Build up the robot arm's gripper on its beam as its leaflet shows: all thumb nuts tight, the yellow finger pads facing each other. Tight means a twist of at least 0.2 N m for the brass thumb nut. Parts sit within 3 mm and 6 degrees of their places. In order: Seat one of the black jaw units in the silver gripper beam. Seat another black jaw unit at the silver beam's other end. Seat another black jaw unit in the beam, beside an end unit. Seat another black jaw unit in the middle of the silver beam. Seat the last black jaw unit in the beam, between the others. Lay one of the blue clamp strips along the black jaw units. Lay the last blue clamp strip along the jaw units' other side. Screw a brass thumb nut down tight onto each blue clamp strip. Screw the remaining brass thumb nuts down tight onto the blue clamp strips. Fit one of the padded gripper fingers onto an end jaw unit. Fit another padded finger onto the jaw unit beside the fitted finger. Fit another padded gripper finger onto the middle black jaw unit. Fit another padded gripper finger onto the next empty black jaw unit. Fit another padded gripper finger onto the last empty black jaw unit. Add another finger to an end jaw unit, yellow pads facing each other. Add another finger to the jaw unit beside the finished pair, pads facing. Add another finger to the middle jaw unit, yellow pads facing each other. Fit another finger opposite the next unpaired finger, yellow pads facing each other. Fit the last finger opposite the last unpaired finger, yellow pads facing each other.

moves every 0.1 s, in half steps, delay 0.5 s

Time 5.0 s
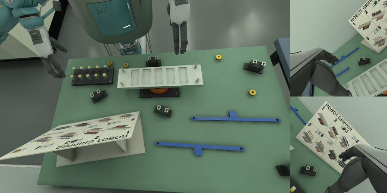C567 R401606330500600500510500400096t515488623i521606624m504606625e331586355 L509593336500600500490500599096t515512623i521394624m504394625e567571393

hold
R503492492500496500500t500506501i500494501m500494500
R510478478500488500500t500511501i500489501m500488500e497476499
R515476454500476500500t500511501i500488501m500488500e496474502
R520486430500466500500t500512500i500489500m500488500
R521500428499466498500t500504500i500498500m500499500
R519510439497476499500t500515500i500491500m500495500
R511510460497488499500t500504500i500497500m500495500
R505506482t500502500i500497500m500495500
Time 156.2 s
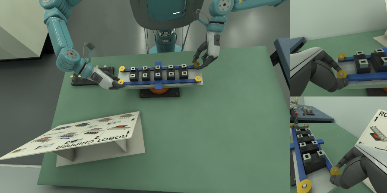C567 R449641322541587529559500419010t514530624i515565626m507545563e389593393 L536641339453587483466500594009t517470624i515435625m506456564e622595386

R499500507499556498500t501509498 L502500495500556500500t499487496i502512497
R500498504499532498500 L500498496500534500500t499486496i502514496
Lt498484495i502515495
Lt498483495i503516495
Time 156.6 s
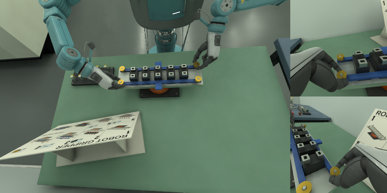C567 R449641322543587525551500414011t516529625i515565626m507545562e387592396 L536641339452587487475500597010t516471624i515435625m506455562e624594388

Lt498482494
R500500500500502500500
R501500502502518499500
R501500506502538499500e491504515
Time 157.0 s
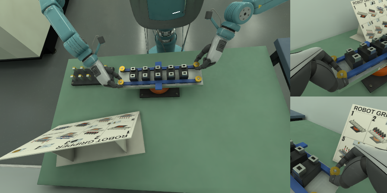C567 R449641323549587508518500402011t515529625i515565626m507545562e382588403 L536641339451587505510500599010t517470624i515436625m506455562e628590392

R501500508500552500500e492520517
R503502507500566500500t503509498i502489497e497538512
R501502508500578500500t503510497i502487496e508540494
R502498505499562498500t503512496i502485495
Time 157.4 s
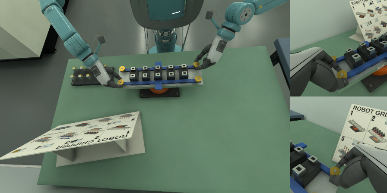C567 R449641323549587508517500401011t515529625i515565626m507545562e382588403 L536641339451587506511500599010t517470624i516436625m506455562e628590392

R501498502498530501500t503514496i502483495
R500498500500508500500t505516495i503482494
R498498501500502500500t505517495i503481494
hold
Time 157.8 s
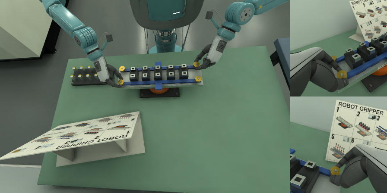C567 R449641323549587492482501402010t515530624i515566626m507545562e381591406 L536641339451587506511500599010t517470624i516436625m506455562e628590392

Rt505517495 Lt497482494
Rt504511497i502488496 Lt498488497i502510497
Rt501503499i501497499 Lt499497499i500502499
Rt500499500i500501500 Lt500501500i500499500
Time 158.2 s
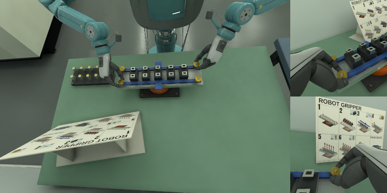C567 R449641323545587478456500410010t514530624i515565626m507545562e382595404 L536641339451587505511500599010t517470624i516436625m506455562e628590392

Rt500499500i500501500 Lt500501500i500499500
R500500500t500498500i500502500 Lt500502500i500498500
Rt500498500i500502500 Lt500502500i500498500
Rt501494500i500505500m500499503 Lt499505500i500495500m500501503
Rt501495500m500499507 Li500496501m500502507
Rm500498507 Lt499503500m500502507
Rm500500506 Lt499501500i500499500m500500506
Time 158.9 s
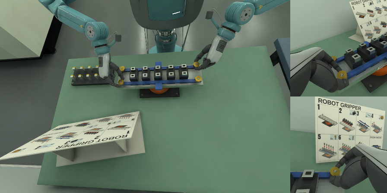C567 R449641323545586478456500410013t514528624i516567626m507545562e382595404 L536641339451587506511500599013t517473625i515434625m506455562e628590392

Rm500500505 Lm500499505
Lt499500500
hold
Lm500500502
R500500500500490500500 L501500502500490500500
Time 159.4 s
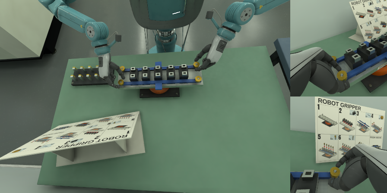C567 R449641323545587478456500410020t514523624i516571626m507543569e382595404 L536641339451587506511500599019t516477625i515429626m506457568e628590392

R499502498501464502500m500500501 L500502504500464500500
R498502495501442502500 L499502507500440500500e476522476
R497500493500434500500 L496498506500432500500
R497496493499438498500t500501500i499497499 L497498503498434501500t500498500i500501500
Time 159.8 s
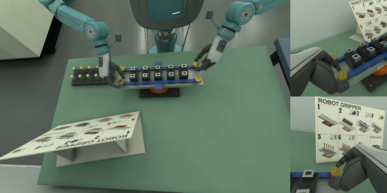C567 R449641323545587478456500410020t515522624i516572626m507543573e382595404 L536641339451587506511500599020t515478625i515429625m506456573e628590392

R498496495499458498500t500505500i499494499 L499500503498456501500t500494500i500504500
Ri500495500 L499500503499480498500
Rt500504500i500496500 Lt500495500i500504500
R500500500t500504500i500498500 L500498500500500500500t500495500i500504500
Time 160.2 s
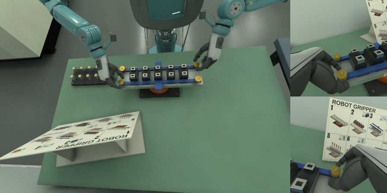C567 R449641323548587492483500401021t515522624i516572626m507543574e381593406 L536641339451587492482499598020t515478625i515429625m506457574e626593390

Rt500504500i500501500 Lt500498499i500502499
Rt500501500i500501500 Lt501488496i501511497m500500498
Rt501507498i501491498m500500499 Lt502478492i503520493m500500497
Rt501514496i502484496m500500497 Lt503473490i504525491m500500497
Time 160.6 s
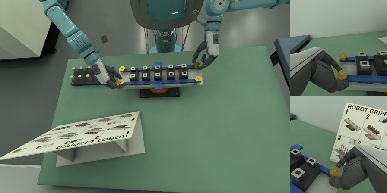C567 R449641323550587504507500400014t515526624i515567625m507543574e381591405 L536641339455587479457500590013t515473625i516432625m506457574e619597384

Rt501511497i502487497 Lm500500497
Rt502512497i502487497m500500497 Lm500500497
Rm500500497 Lm500500497
Rt502513496i502487496m500500497 Lm500500497
Ri502486496m500500497 Lt502480493i502519493m500500497
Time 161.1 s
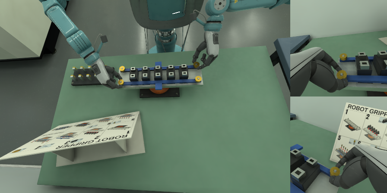C567 R449641323550587504507500400012t515528624i515568625m507543574e381591405 L536641339455587479458500591010t515471624i515434625m507457573e619597384

Rt502514496m500500497 Lt501487497i500512497m500500497
Rm500500497 Lt501489497i500510497m500500497
Rm500500497 Lm500500497
R502502504500520500500i502485495m500500497 L501500497500520500500m500499498
R503502507500546500500e497524512 L502500495500546500500e539476535
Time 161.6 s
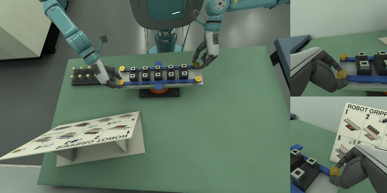C567 R449641323550587504507500400010t515530624i516565625m507543569e381591405 L536641339455587479458500591009t515470624i517435625m507456568e619597384

R504502509500560500500t502515496m500501499e502544510 L504500494500562500500t502486496i502512497m500499499
R503502507500568500500t504518494i502480493e510544498 L502502495500568500500t501482495i502515496
R504500505500570500500t506520494i503477492m500501499 L500502496500570500500t500479493i503517495
R506500504500572500500t507522492i504475490 L500500496501572502500t499477492i503520493e510458509
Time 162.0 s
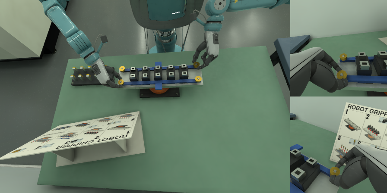C567 R449641323550587504507500400010t515530624i516565625m507544565e381591405 L536641339455587479458500591011t515471624i515434625m507456564e619597384

R506500504500568500500t508523492i504474490 L499500494501568502500t498476490i504523491
R508500503501562502500 L499498494501560502500i505524491
R509500500502558504500t510523492e553518437 L499498492500556500500i504524491e485500480
R509500500504548505500e549510443 L498498495498548501500e484522483
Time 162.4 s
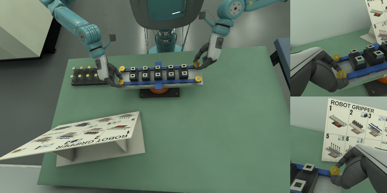C567 R449641323547587485470501405009t512531623i516565625m507544563e382597406 L536641339451587498495500600010t518470624i515435624m507455563e627591391

R506500499502528504500t513523491i504476490e532504464 L497498499499530503500
Rt509514496i502485495 L500498500t496484495i502514496
Rt501502500i499497499 Lt499497499i501502499
Rt500499500i499500500 Lt499501500i500499500
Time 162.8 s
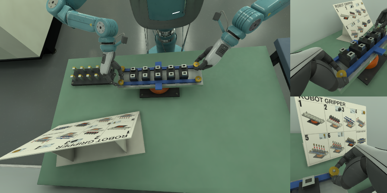C567 R449641324535587466429501429007t510532623i516564625m507545562e388603398 L536641339455587521541499591008t520469624i516435625m507455562e627584391

Rt500498500i499501500 Lt499501500i500499500
R501502497t501498500i499501499 Lt499502500i500499500
Rt501498500i499501499 Lt499502500i500498500
Rt503491501i499507500m500499503 Lt497508500i500493500m500501503
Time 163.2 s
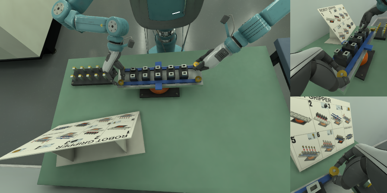C567 R449641324525588460416500446007t509533623i519565626m507545562e394604391 L536641338460587529559501580009t521470624i515436624m507455562e625588388

Rt505491501m500499506 Lt496507500i500492501m500501506
Rt505493501i499504500m499500507 Lt496505500i500496501
Rm499500506 Lt497502500m500500506
Rt502499500m500500506 Lm500500506
